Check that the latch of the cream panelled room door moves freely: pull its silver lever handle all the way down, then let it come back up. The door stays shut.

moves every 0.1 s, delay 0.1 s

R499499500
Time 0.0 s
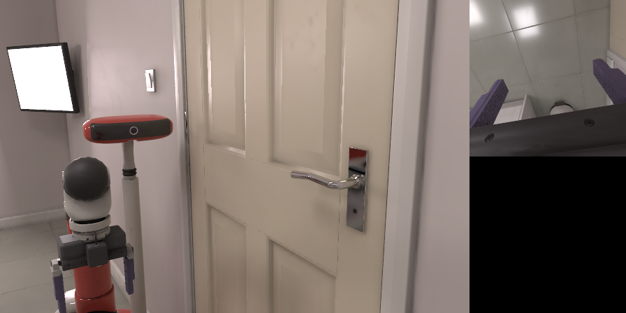C511 R437603418500600500586500552110e407581491

R500498501500500499500
R503497501501500497500
R507494502502501493500
R512490503503501489500
R516486504504502485500
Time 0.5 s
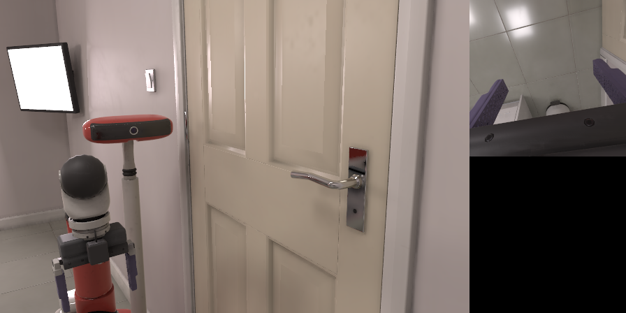C511 R439601418506600502586493551110e407581490

R520484504505502482500
R522483504506502481500
R523482505506502481500
R524482505506502481500
R524481505506502481500
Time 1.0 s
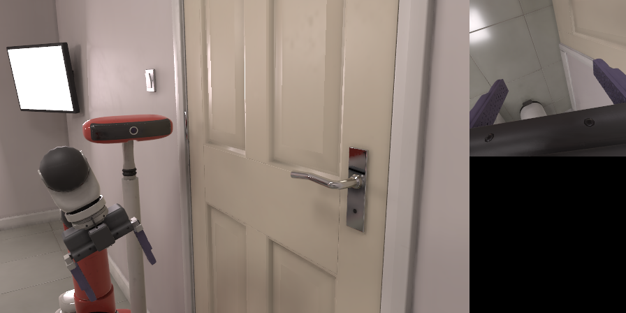C511 R452592421540591512579459545110e406582486

R524481505506502481500
R525480505505502480500
R525479505505502480500
R526479505506502481500
R526479505506502481500
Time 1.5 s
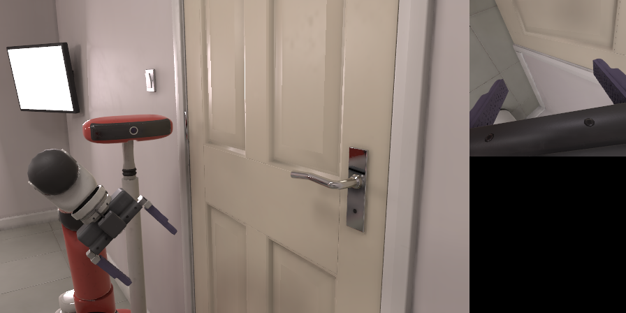C511 R465582424568570520562430536110e405582486

R526479505506502480500
R526478505505503480500
R527478505505503481500
R527478506506502481500
R527478505506502481500
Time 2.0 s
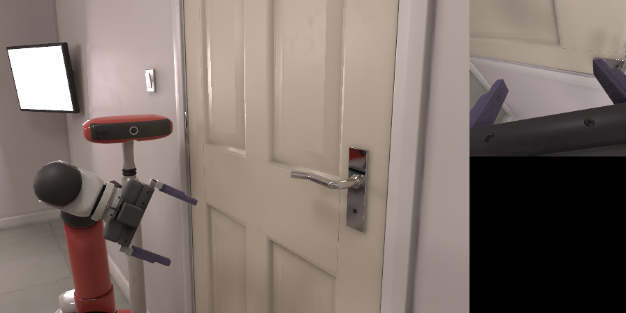C511 R480571427588541523535410525110e405581490

R527477505505502481500
R527477505505502481500
R527477505506502480500
R528477504506502480500
R526478505505503482500
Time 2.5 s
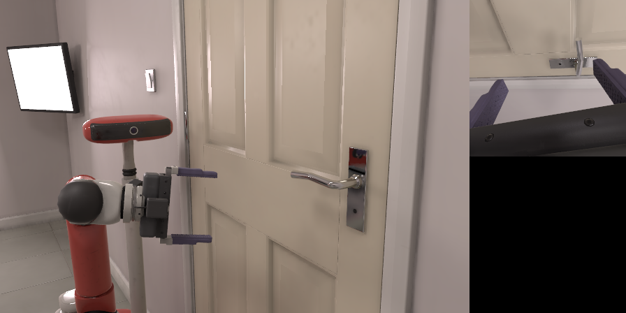C511 R495559430597506523503401513110e406580494

R523481504505503484500
R517484504504502488500
R511489502502501492500
R505494501501500495500
hold
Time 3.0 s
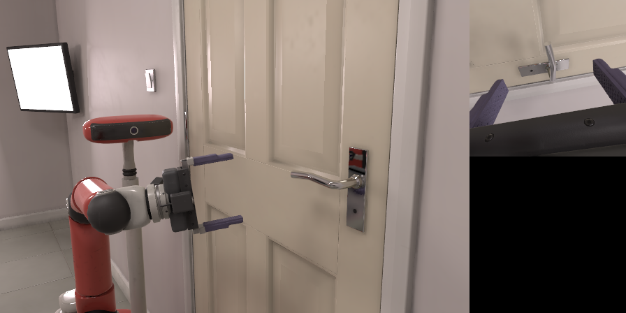C511 R503553431597486520485401507110e407580495

hold
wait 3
R498498501
hold
R498498501
hold
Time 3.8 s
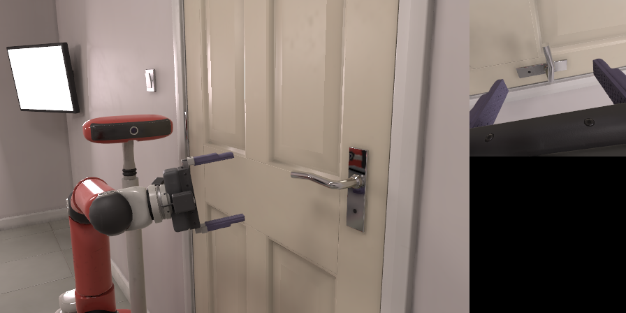C511 R503552432597486520484401507110e407580495

hold
R499499500500500500460
R505498500500501500460
R513497500500501500460
R526495500500501500460
R537494500500502500464
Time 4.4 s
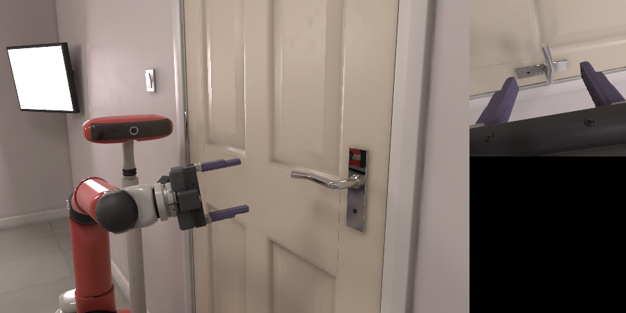C511 R509551432597486519485401507066e408581492

R544493500500503500500
R545492502500503499500
R543492502500503499500
R539493502500503500500
R532494502500503500500
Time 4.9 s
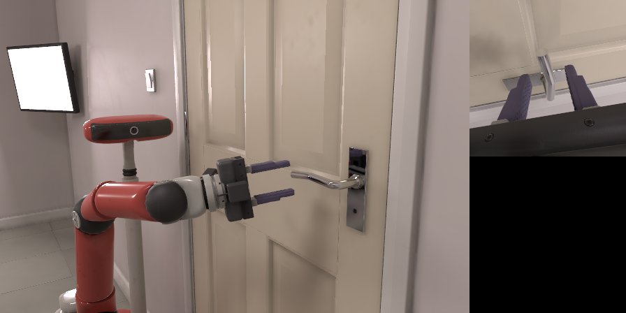C511 R532548433598486515485401507044e416584483

R525495502
R516496501
R509497500500501499500
hold
R500498501
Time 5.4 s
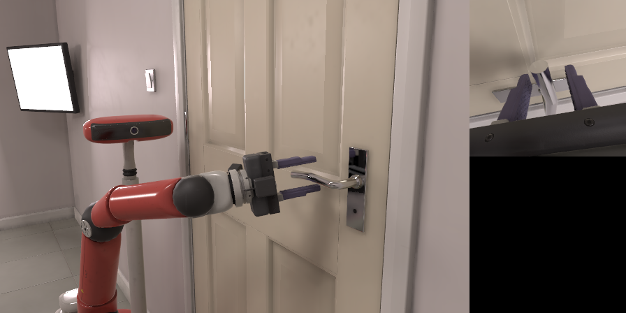C511 R541547433598486513485402508044e421586479

hold
R499499501500500500460
R498499501500500500460
R498499501500500500460
hold
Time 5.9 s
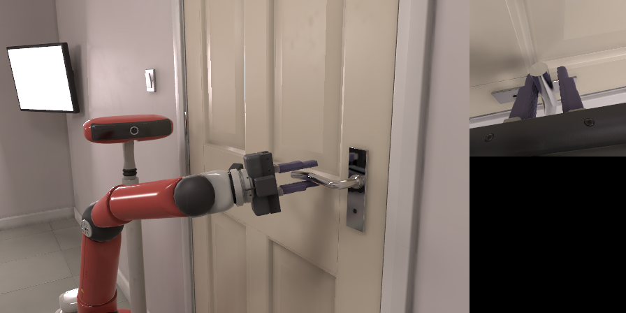C511 R541547434598486513485401508016e421586480

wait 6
R498497500
hold
hold
R499499501497500499500
R500501501494500497500
R501504501490500494500
R501507501486500492500
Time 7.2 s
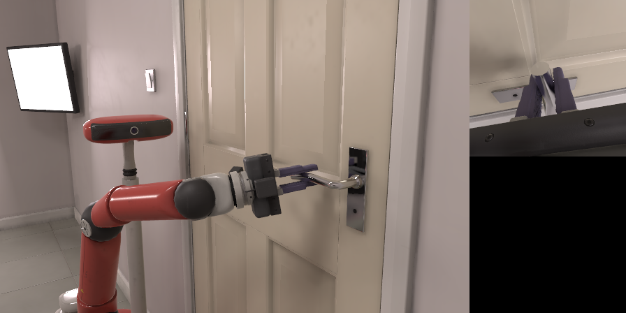C511 R541548434598483513481403514016e420586480

R501509500483500491500
R501510499482500490500
R502510498482500490500
R502509497482500490500
R503509497483500491500
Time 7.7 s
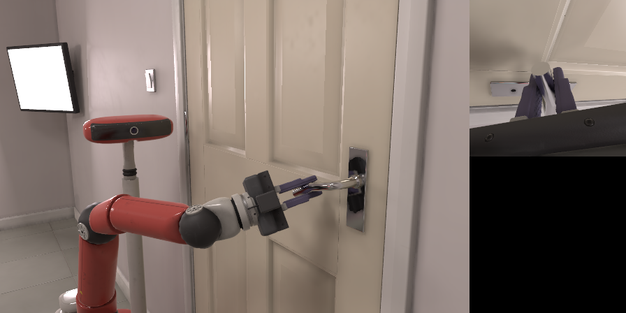C511 R541554433593471520465415540016e420587476

R503508497483500491500
R503506496485500492500
R503505497486500493500
R503503497488500494500
R503502497490500495500
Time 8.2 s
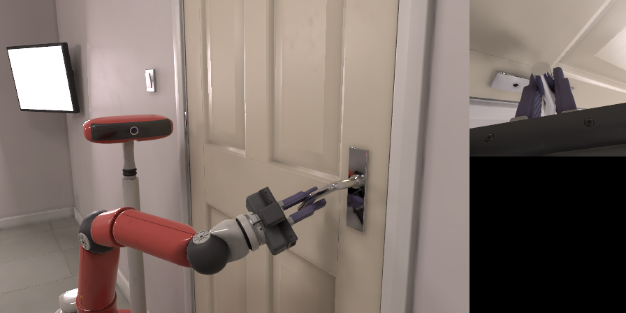C511 R542558431589464527455432558016e423590470

R502501498492500496500
R502500499494500496500
R502499499
hold
hold
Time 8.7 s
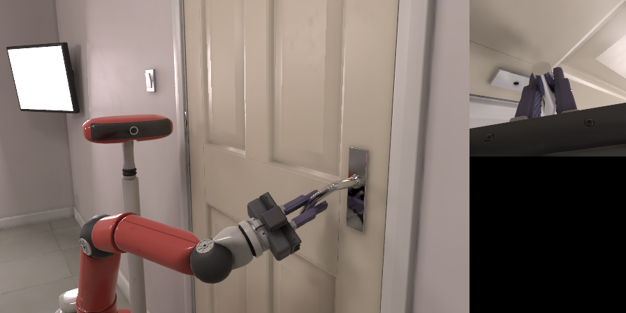C511 R542559431588462529452437561016e424591468

R501497501501501501500
R500494502506501504500
R499490505511500506500
R498488505514500508500
R498487505515501508500
R498487504515501508500
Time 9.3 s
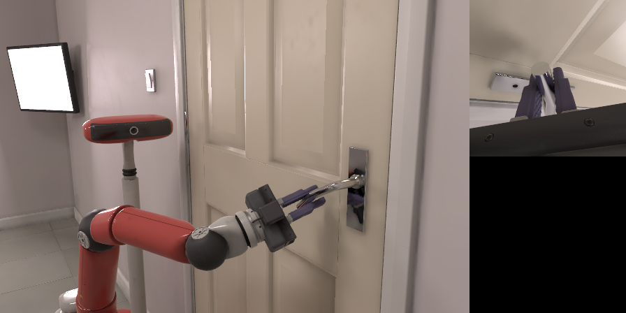C511 R542556432592468523461421547016e421588474

R499487504515501508500
R499487503515500508500
R499487502514500508500
R500488502512500507500
R500490501510500506500
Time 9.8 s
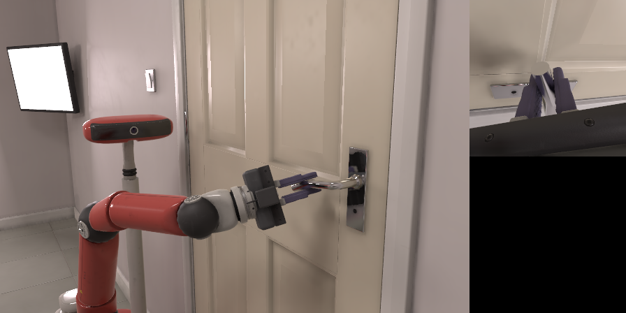C511 R541550433597479515476405522016e420586479

R500492501508501504500
R500494501505501502500
R500496501503500501500
R500496501501500501500
R500497501501500500500
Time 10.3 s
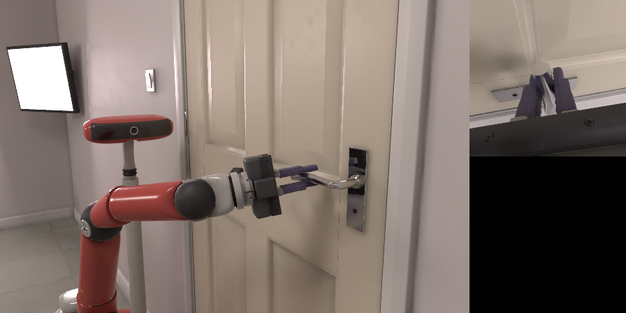C511 R541547433598485513483402510016e421586479

R500497501500500500500
R500498502500500500500
R500498502
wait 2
R500498502499500500519
hold
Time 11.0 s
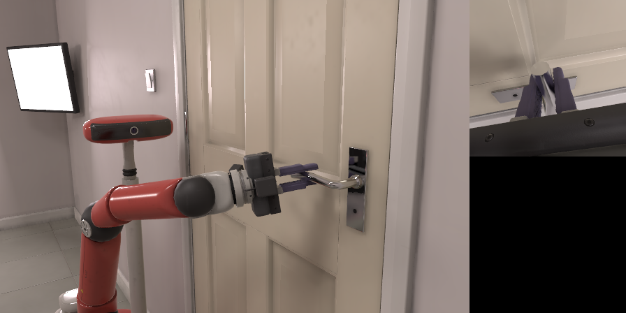C511 R541547433598485512484402509016e421586480

hold
hold
R496500499500500499540
R491501499500500499540
R481502499500500500540
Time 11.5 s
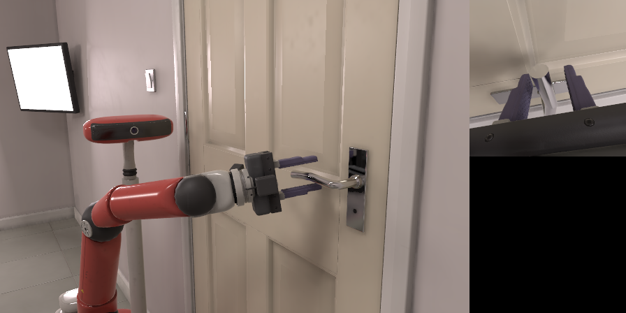C511 R540547434598485512484402509056e420585480

R470503498500500500540
R460504496500500500532
R453506495
R452506496
R455506496
